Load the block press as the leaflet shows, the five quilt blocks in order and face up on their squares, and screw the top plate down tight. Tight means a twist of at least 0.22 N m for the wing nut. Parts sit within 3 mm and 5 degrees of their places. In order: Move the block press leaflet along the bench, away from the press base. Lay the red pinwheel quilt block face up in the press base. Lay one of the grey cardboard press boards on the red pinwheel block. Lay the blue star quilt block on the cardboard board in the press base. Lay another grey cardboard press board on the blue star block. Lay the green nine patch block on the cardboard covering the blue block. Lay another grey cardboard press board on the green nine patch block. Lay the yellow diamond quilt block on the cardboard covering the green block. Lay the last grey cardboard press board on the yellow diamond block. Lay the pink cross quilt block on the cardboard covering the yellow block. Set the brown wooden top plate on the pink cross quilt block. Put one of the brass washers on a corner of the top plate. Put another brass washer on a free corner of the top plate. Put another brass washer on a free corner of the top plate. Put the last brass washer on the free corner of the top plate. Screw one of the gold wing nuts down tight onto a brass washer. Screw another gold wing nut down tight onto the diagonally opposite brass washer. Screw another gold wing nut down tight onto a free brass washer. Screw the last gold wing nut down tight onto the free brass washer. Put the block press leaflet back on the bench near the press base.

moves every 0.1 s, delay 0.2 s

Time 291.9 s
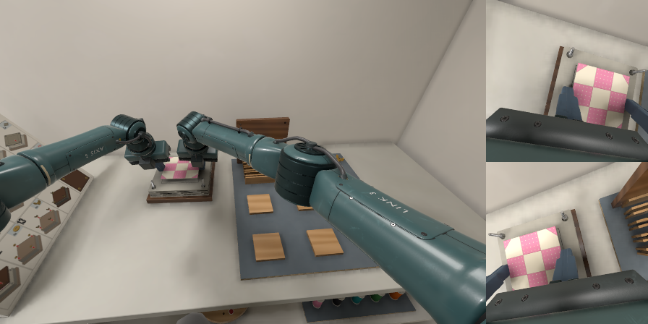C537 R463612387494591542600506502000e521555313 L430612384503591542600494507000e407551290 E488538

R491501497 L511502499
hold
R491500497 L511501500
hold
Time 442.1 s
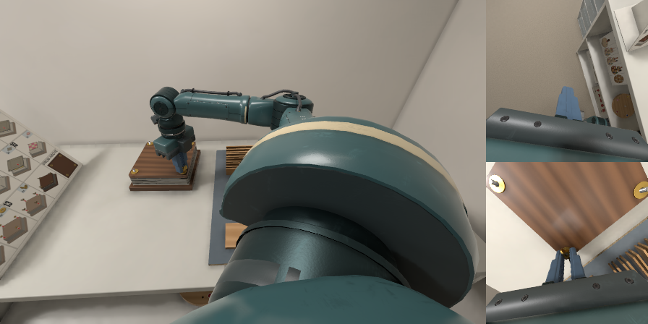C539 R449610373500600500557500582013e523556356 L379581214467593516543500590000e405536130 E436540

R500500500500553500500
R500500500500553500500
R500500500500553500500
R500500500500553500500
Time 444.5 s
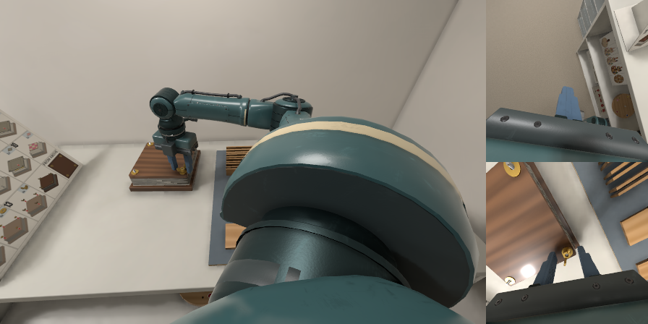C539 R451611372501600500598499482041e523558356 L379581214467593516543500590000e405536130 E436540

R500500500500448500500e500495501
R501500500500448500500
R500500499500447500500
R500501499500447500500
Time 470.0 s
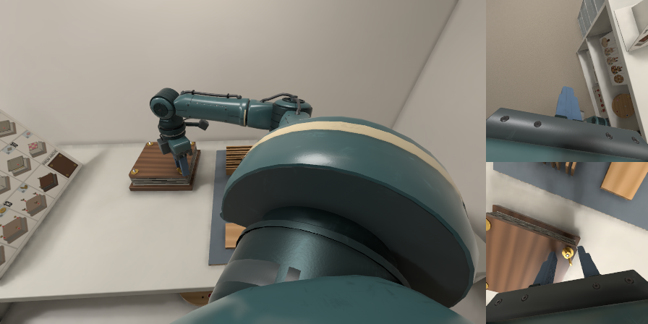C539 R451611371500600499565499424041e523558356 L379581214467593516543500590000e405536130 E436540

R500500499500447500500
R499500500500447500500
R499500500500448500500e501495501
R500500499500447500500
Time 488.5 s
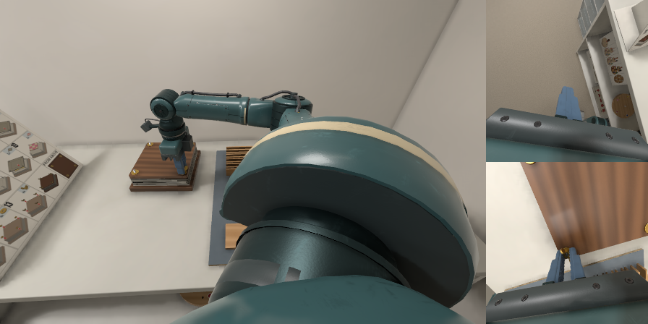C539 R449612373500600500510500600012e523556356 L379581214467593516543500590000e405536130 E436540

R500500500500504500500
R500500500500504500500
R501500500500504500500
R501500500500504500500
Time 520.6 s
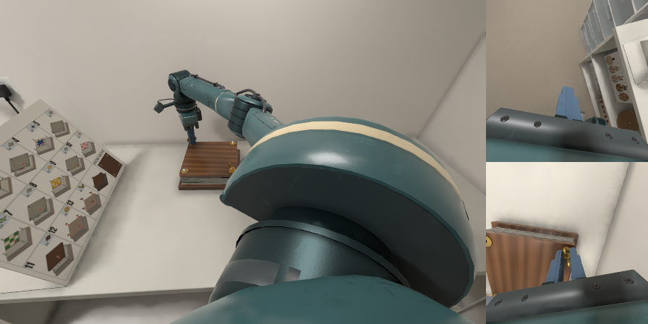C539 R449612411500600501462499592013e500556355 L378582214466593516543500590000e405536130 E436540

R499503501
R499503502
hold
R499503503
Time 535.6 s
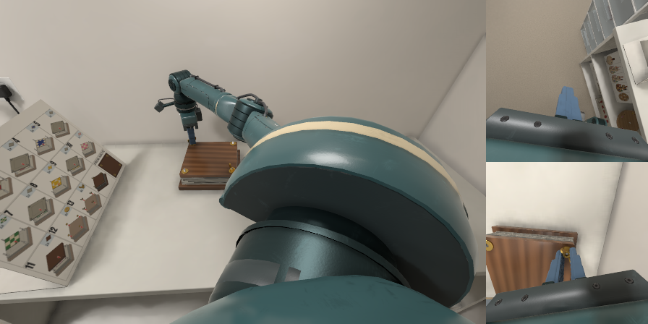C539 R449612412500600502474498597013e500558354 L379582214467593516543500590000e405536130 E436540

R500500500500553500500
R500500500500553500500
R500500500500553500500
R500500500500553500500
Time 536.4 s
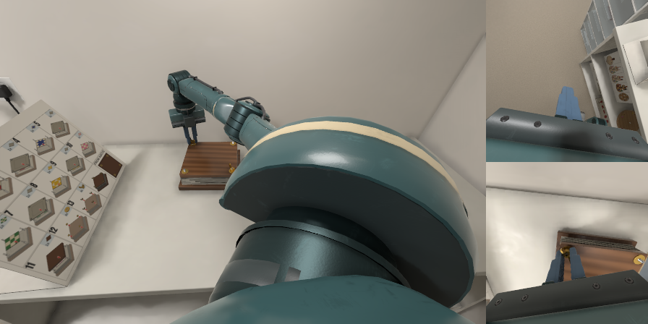C539 R451612411502600500596498527013e499559353 L379582214467593516543500590000e405536130 E436540

R501500500500553500500
R501500500500553500500
R501500500500552500500
R501500499500553500500
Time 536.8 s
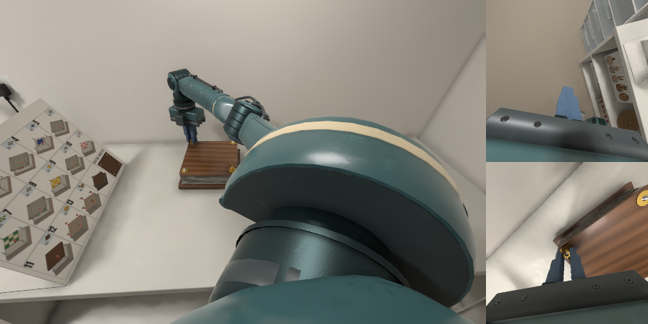C539 R451611410501600499587498451013e498559353 L379581214467593516543500590000e405536130 E436540

R501500499500542500500
R501500499500520499500
R501500499500505499528
hold
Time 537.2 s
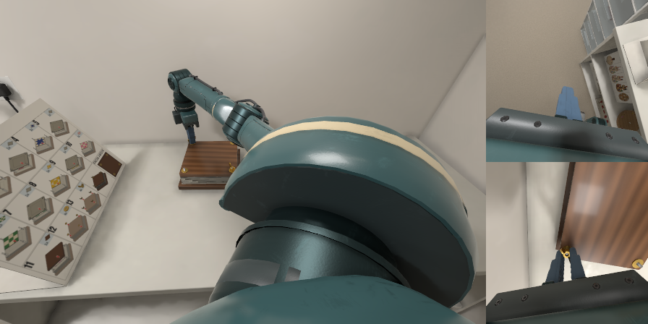C539 R451611410500600499539499408013e498560353 L379581214467593516543500590000e405536130 E436540

hold
hold
hold
hold
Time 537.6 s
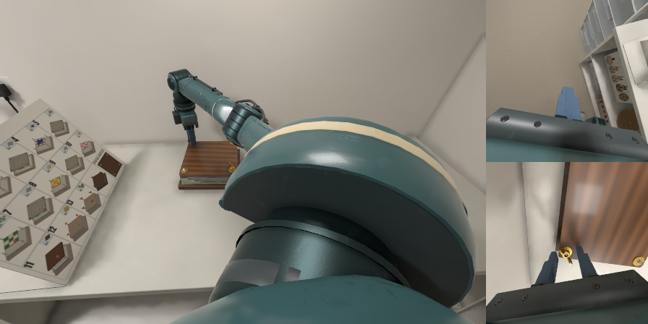C539 R451611409501600499538498407040e498560353 L379581214467593516543500590000e405536130 E436540

R500500500500488500500
R500500500500467500500
R500500501500453500500
R500500501500448500500
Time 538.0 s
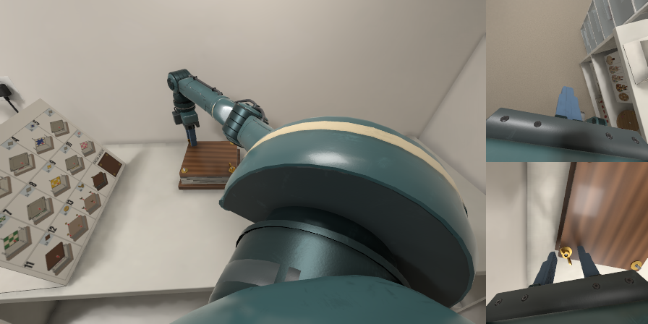C539 R451611410501600499550498413041e498560353 L379581214467593516543500590000e405536130 E436540

R501500500500447500500
R500499500500447500500
R500500500499447500500
R499500500500447500500e501494501
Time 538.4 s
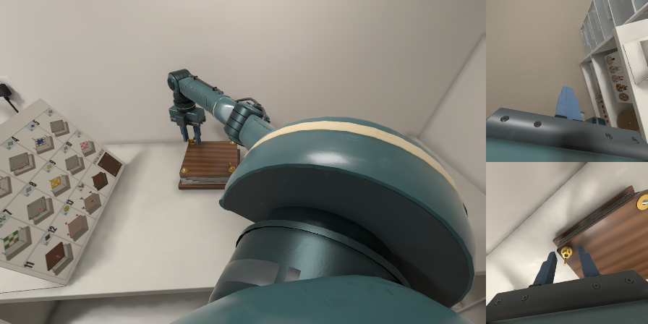C539 R452611411502600500596498472041e499560353 L379581214467593516543500590000e405536130 E436540

R499500500500447500500
R501500501500447500500
R500500501500448500500
R500499500500447500500
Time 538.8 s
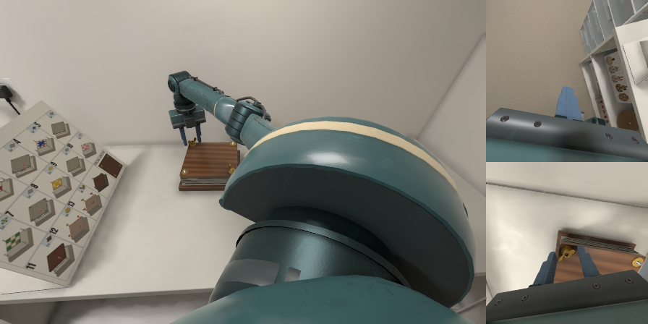C539 R451612412502600501588498548041e499559354 L378583214466593516543500590000e405536130 E436540

R500500500500447500500
R501501500500447500500
R500500500500447500500
R500500500500447500500
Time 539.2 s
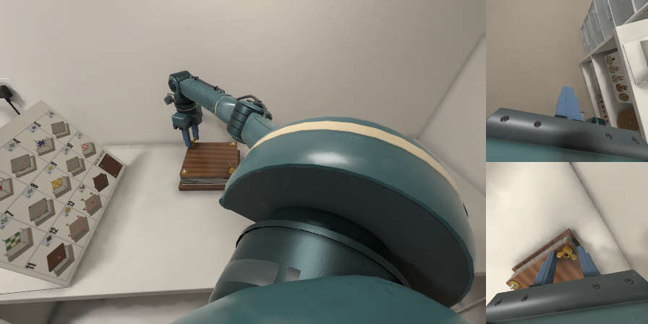C539 R450612412500600502528498596041e500559354 L378583214466593516543500590000e405536130 E436540

R500500500500459500500
R500500500500480500500
hold
hold
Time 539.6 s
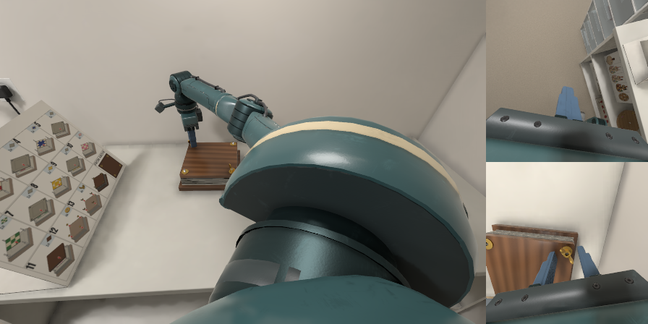C539 R449612411499600501463499593041e500558354 L378583214467593516543500590000e405536130 E436540

R499500500500500500493
hold
R500500500500500500493
R500500500500500500493
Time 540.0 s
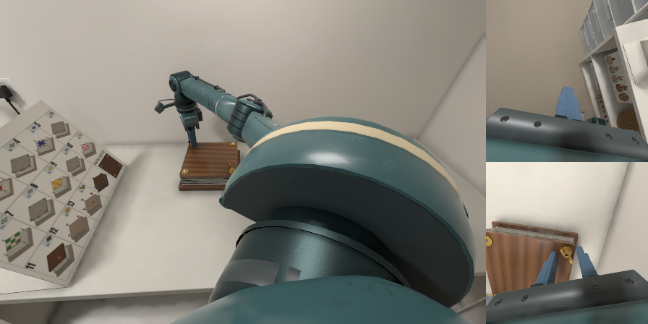C539 R449612411499600501462499592034e500558354 L378583214466593516543500590000e405536130 E436540

R500500500500500500493
R500500500500500500493
R500500500500500500493
R500500500500500500493
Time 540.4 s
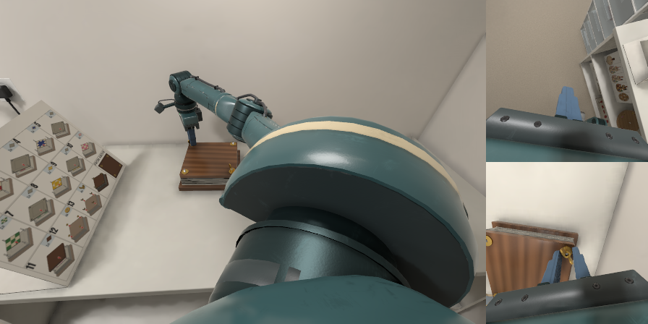C539 R449612411499600501462499592020e500558354 L379583214467593516543500590000e405536130 E436540

R500500500500500500494
hold
R500500500500504500500
R500500500500522500500
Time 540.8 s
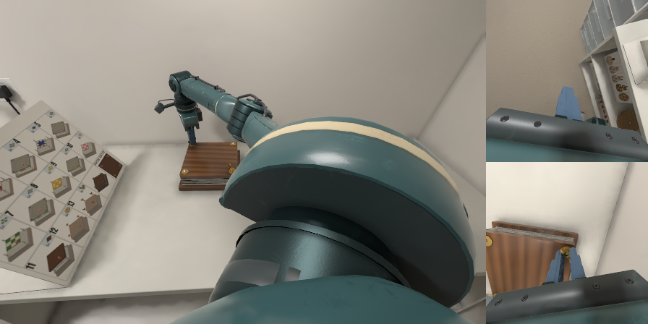C539 R449612411499600501462499592013e500558354 L379583214467593516543500590000e405536130 E436540

R500500500500542500500e502500501
R500500500500551500500
R500500500500552500500
R500500500500553500500
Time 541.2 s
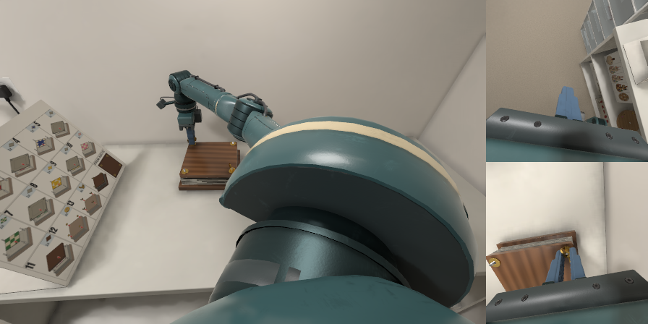C539 R449611412500600501502499600013e500557354 L379582214467593516543500590000e405536130 E436540

R500500500500553500500
R501500500500553500500
R501500500500553500500
R501500500500553500500
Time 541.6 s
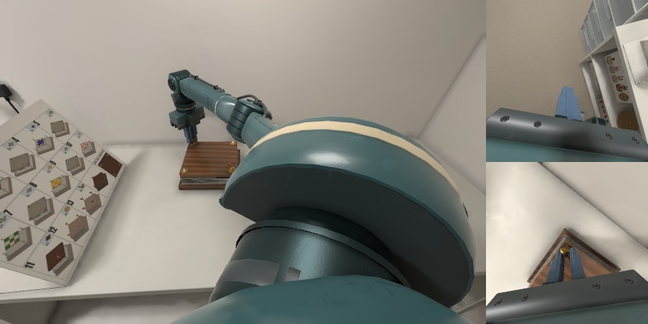C539 R450611412501600501572499569013e500559354 L379582214467593516543500590000e405536130 E436540

R501500500500553500500
R501500500500553500500e498499500
R501500500500553500500
R501500500500553500500
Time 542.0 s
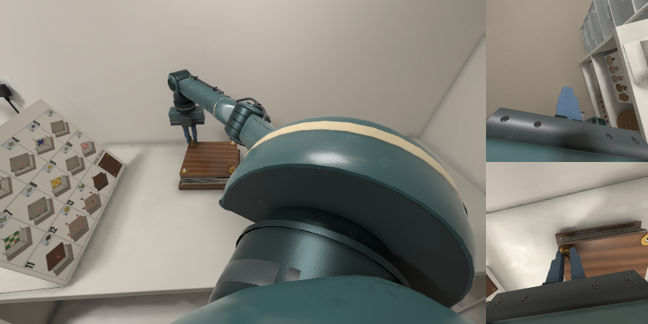C539 R451612411501600500600499498013e499560353 L379582214467593516543500590000e405536130 E436540

R501500500499553499500
R501500500499553500500
R501500500500549500500
R501500500500531499500
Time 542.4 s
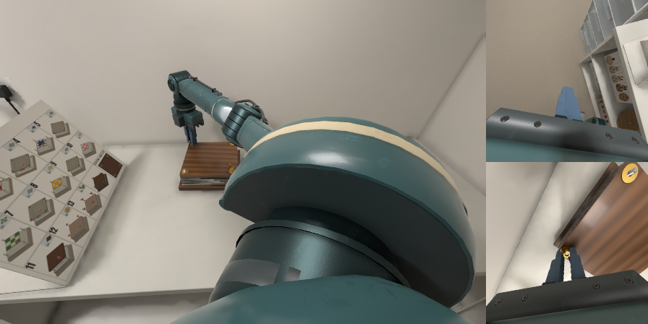C539 R451612410501600498569498428013e497560353 L379583214467593516543500590000e405536130 E436540

R501500500500512499528
hold
hold
hold
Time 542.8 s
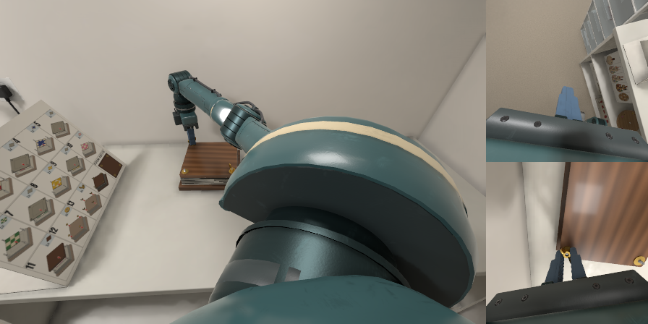C539 R451612410500600498537498407019e497561352 L379582214467593516543500590000e405536130 E436540

hold
hold
R500500500500496500500
R500500500500478500500
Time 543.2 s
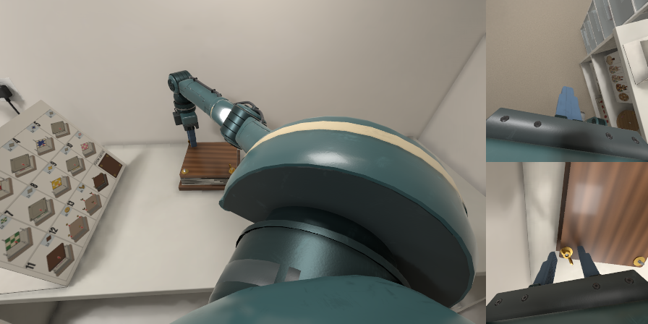C539 R451612410501600498538498407041e497561352 L379582214467593516543500590000e405536130 E436540

R500500500500458500500
R500500500500449500500e505497503
R500500500500448500500
R501500500500447500500
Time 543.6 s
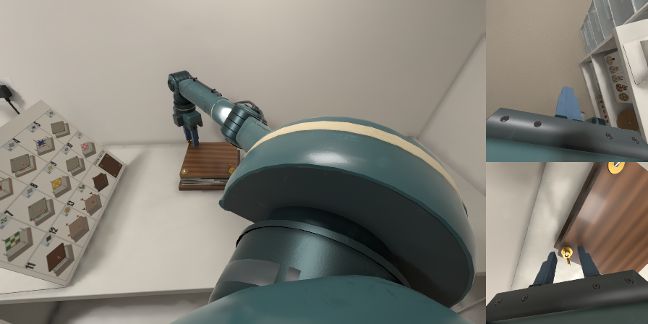C539 R451612410501600499572498430041e497561352 L379582214467593516543500590000e405536130 E436540

R500499500499447500500
R500500500499447500500
R499501500500447500500
R500501500500447500500
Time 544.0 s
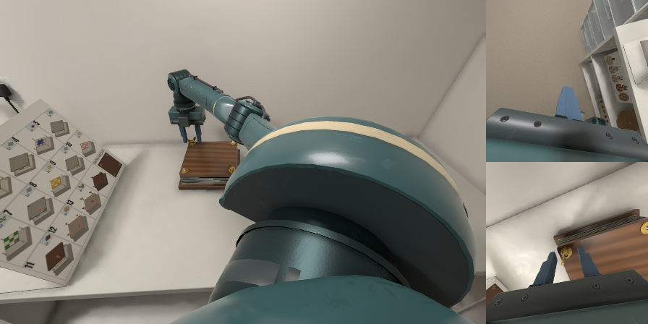C539 R451611411502600500600498502041e499559353 L378582214467593516543500590000e405536130 E436540

R500500500500448500500
R500499500500448500500
R500500500500447500500
R500500500500447500500
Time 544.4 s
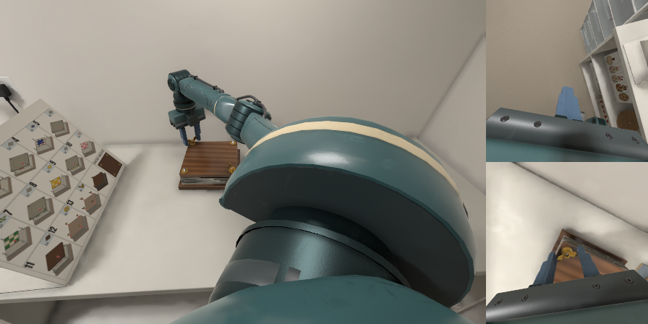C539 R450611412501600501570498571041e499559354 L379582214467593516543500590000e405536130 E436540

R500500500500447500500e502495502
R500500500500447500500
R500500500500451500500
R500500500500469500500
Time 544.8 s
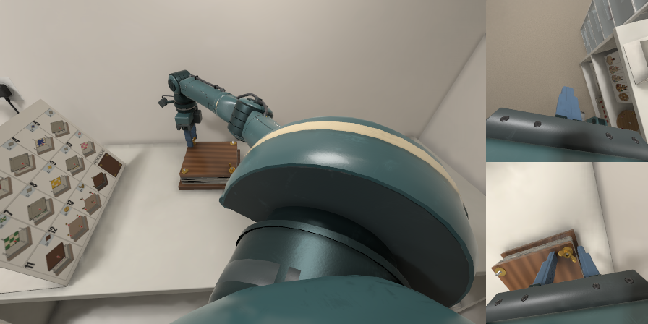C539 R449612411500600502499498600041e500558354 L378582214466593516543500590000e405536130 E436540

R500499500500489500500
hold
R500500500500500500500
hold
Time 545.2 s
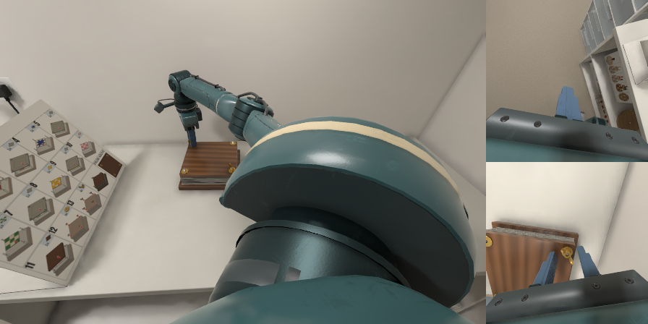C539 R449612411500600502462498592041e501557354 L379582214467593516543500590000e405536130 E436540

R500500500500500500493
hold
R500500500500500500493
R500500500500500500493
R500500500500500500493
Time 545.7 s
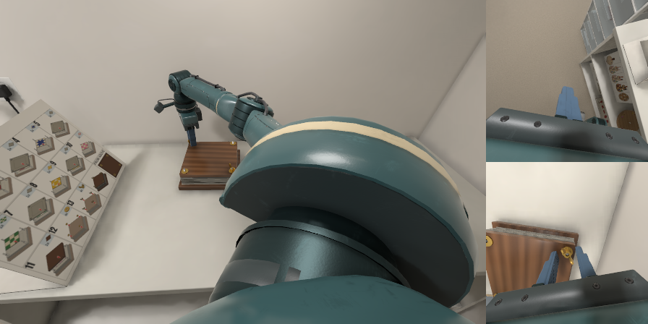C539 R449612411500600502462498592030e501557354 L379582214467593516543500590000e405536130 E436540

R500500500500500500493
R500500500500500500493
R500500500500500500493
R500500500500500500494
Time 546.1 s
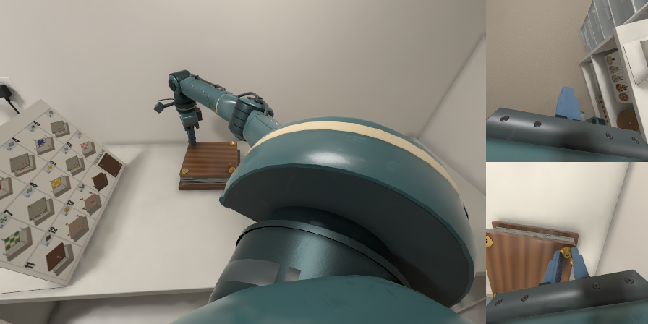C539 R449612411500600502462498592016e501557354 L379582214467593516543500590000e405536130 E436540

hold
R500500499500504500500
R500501500500522500497
R500501500500542500497
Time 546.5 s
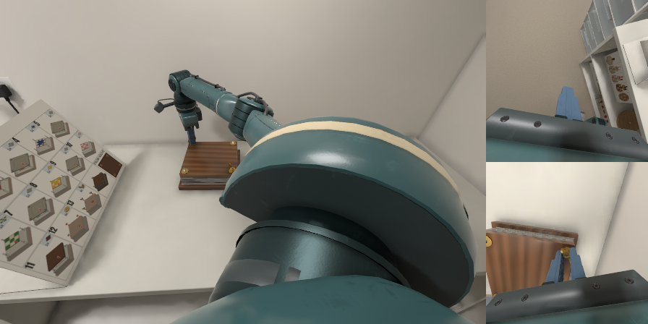C539 R449612411500600502462498593013e501557354 L379582214467593516543500590000e405536130 E436540

R500501500500551500500
R500501500499553500500
R500500500499553500500
R500500500500553500500
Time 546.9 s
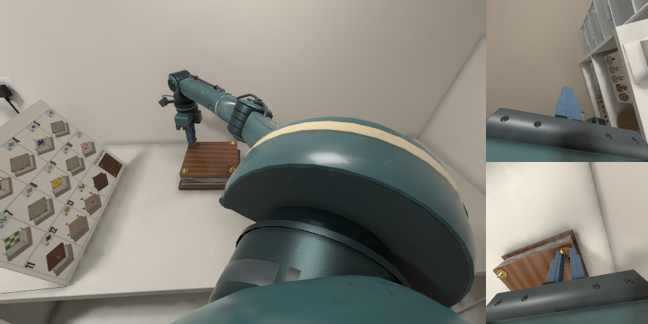C539 R449612412501600502521498598013e500558354 L379582214467593516543500590000e405536130 E436540

R500500500500553500500e502500501
R500500500500552500500
R500500500500553500500
R500500500500553500500
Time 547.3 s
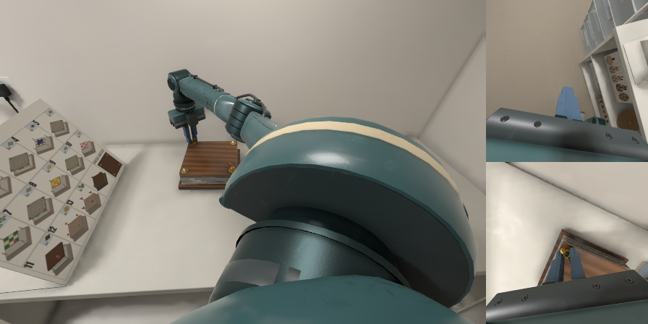C539 R450611412502600500584498554013e499558354 L379581214467593516543500590000e405535130 E436540

R501500500500553500500
R501500500500553500500
R501500500500553500500
R500500500500553500500
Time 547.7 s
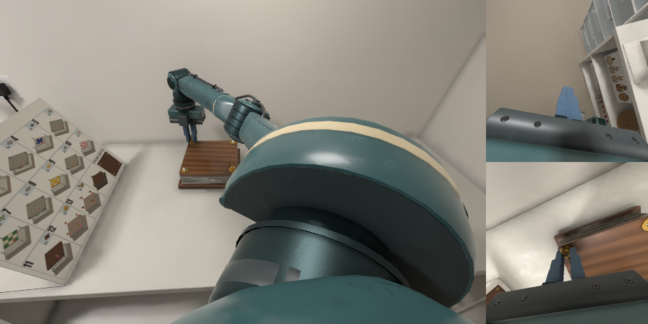C539 R451611411501600499598498478013e499558354 L379581214467593516543500590000e405536130 E436540

R501500500500553500500
R501500500500549500500
R501500500500531499500
R501500500500511499528
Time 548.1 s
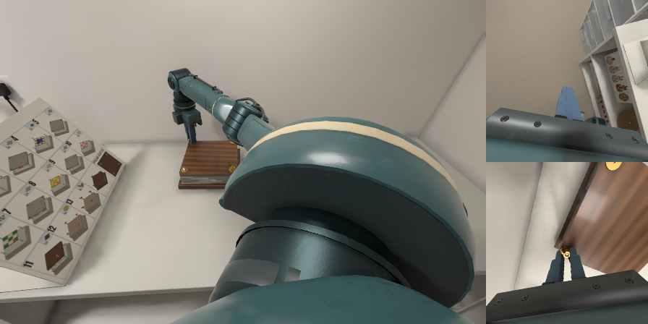C539 R451611410500600498554499416013e498560353 L379581214467593516543500590000e405536130 E436540

hold
hold
hold
hold
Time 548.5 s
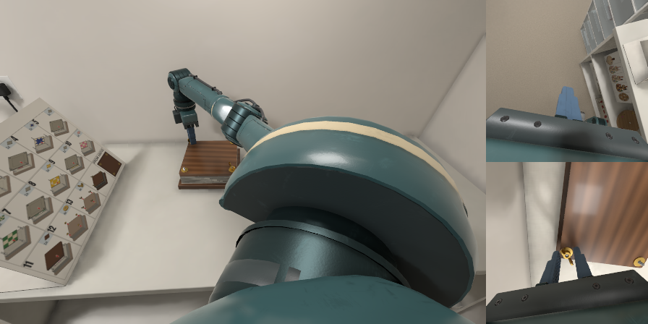C539 R451611410501600498538498407031e497560353 L379581214467593516543500590000e405536130 E436540

hold
R500500500500497500500
R500500500500479500500e502496500
R500500500500459501500
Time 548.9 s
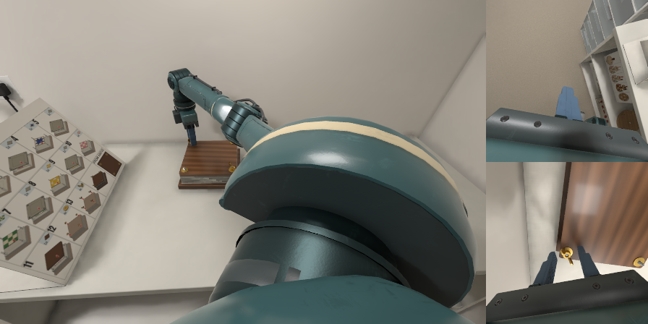C539 R451611410501600498539498408041e497560353 L379581214467593516543500590000e405536130 E436540

R500500500500449501500
R500501500500447500500
R500500500500447500500
R500499500500447500500
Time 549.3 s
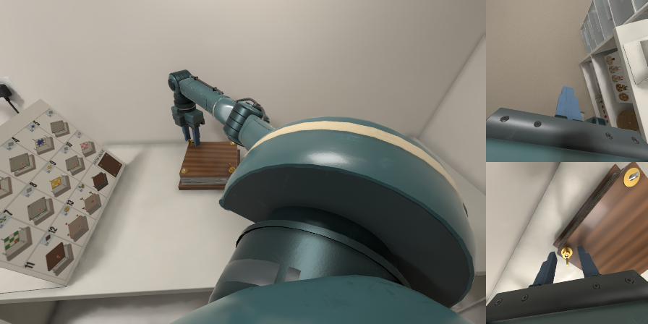C539 R451612410501600499584499445041e498560353 L378582214467593516543500590000e405536130 E436540

R500500500500447500500
R500500500500447500500
R500500501500447500500
R500500501500448500500
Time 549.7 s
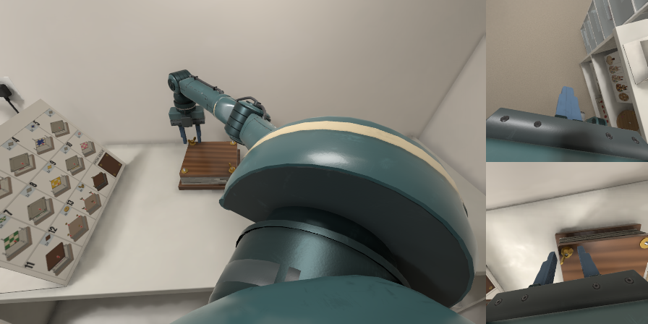C539 R451612411501600500598499521041e499559353 L379582214467593516543500590000e405536130 E436540

R499500500500448500500
R500500500500447500500e503495502
R500500500500447500500
R500500500500447500500
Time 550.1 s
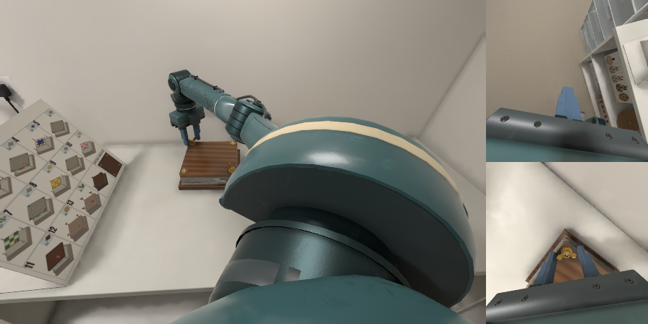C539 R450612412501600501554499584041e499559354 L379582214467593516543500590000e405536130 E436540

R500500500500447500500
R500500500500451500500
R500500500500470500500
R500500500501489500500
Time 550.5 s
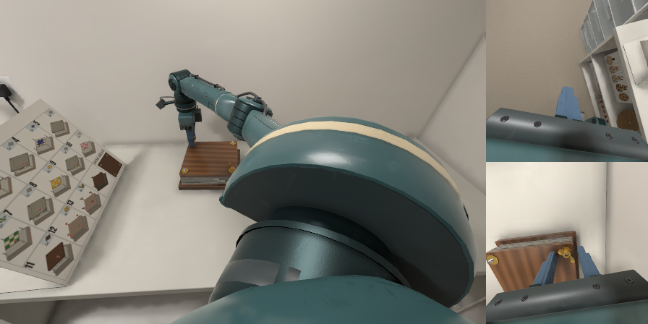C539 R449611412500600501479499598041e500557354 L379582214467593516543500590000e405536130 E436540

hold
R500500500500500500500
hold
hold
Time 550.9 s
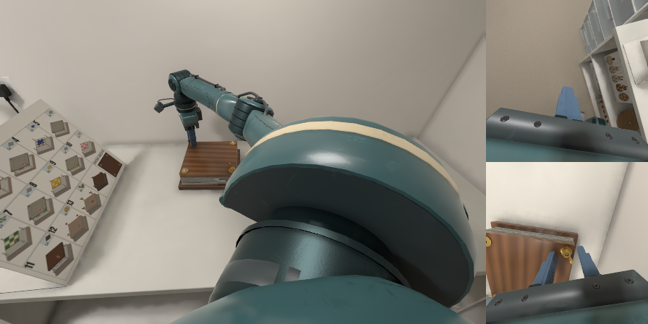C539 R449611411500600502462498592041e501557354 L378582214467593516543500590000e405536130 E436540

R500500500500500500493
hold
hold
R500500500500500500493
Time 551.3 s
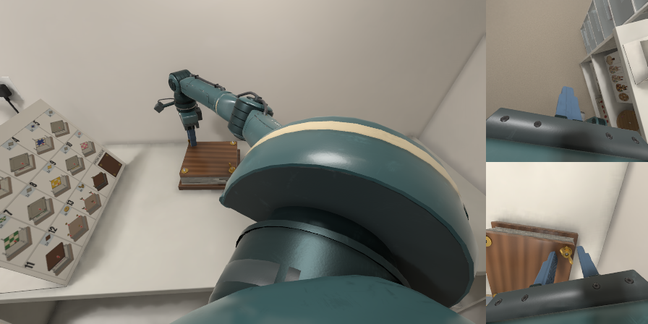C539 R449611411500600502462498592035e500557354 L379582214467593516543500590000e405536130 E436540

hold
R500500499500500500493
hold
R500500500500500500493
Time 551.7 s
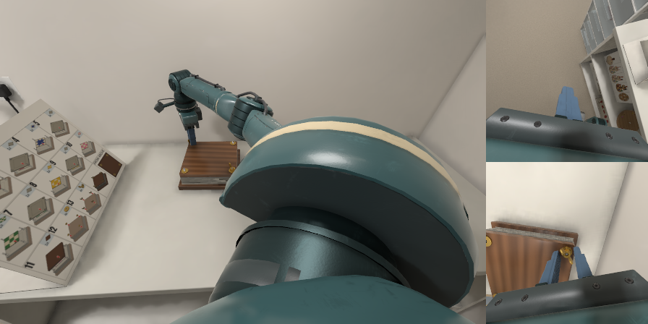C539 R449611411500600502462498592022e500557354 L379582214467593516543500590000e405536130 E436540

hold
R500500500500500500497
hold
R500500500500500500497
R500500500500504500497
R500500500500522500497
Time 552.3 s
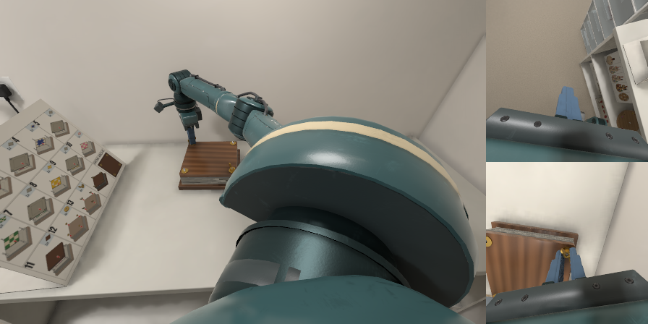C539 R449611411499600502462498592013e501557354 L379582214467593516543500590000e405536130 E436540

R500500500500541500500
R500500500500551500500
R500500500500553500500
R500500500500553500500
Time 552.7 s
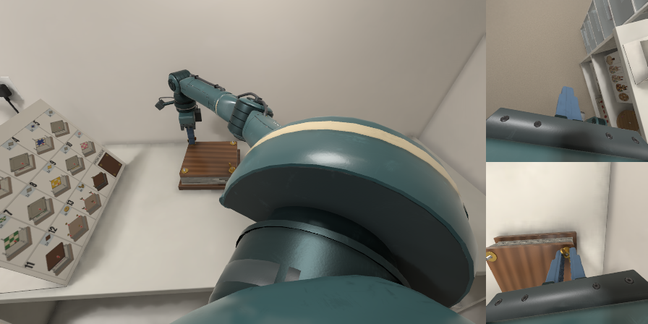C539 R449611412500600502492498600013e500558354 L379582214467593516543500590000e405536130 E436540

R500500500500553500500e499499500
R500500500500553500500
R500500500500553500500
R500500500500553500500
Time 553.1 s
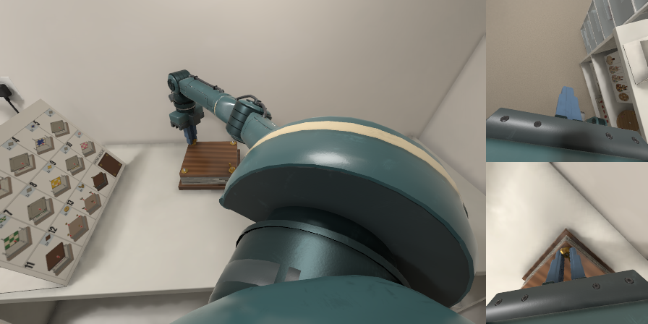C539 R450611412501600501565498576013e500558354 L379582214467593516543500590000e405536130 E436540

R500500500500553500500
R500500500500553500500
R501500500500553500500
R501500500500553500500
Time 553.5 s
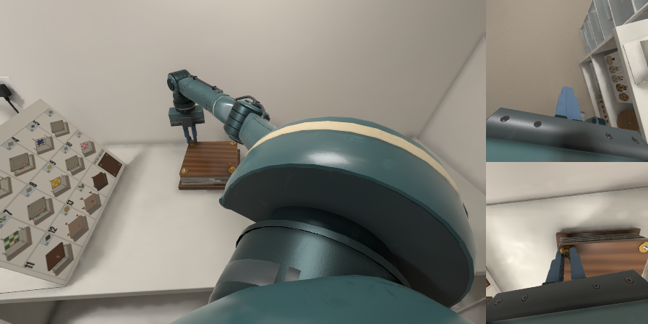C539 R451611411502600500600498508013e498559353 L379582214467593516543500590000e405536130 E436540

R501500500500553500500
R500501500500553500500e501500500
R500501500500550500500
R501501500500531500500
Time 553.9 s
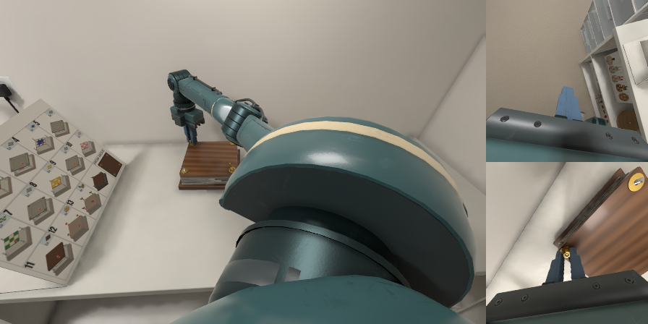C539 R451611410501600498576498435013e497560353 L379582214467593516543500590000e405536130 E436540

R501501499500511500528
hold
hold
R499499501
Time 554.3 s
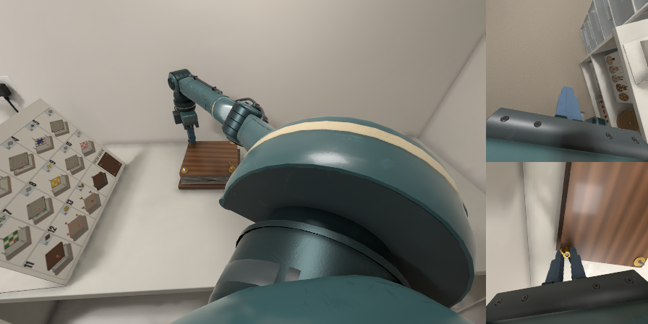C539 R451611410500600498538498407018e498560353 L379581214467593516543500590000e405536130 E436540

hold
hold
R500500500500496500500
R500500500500478500500
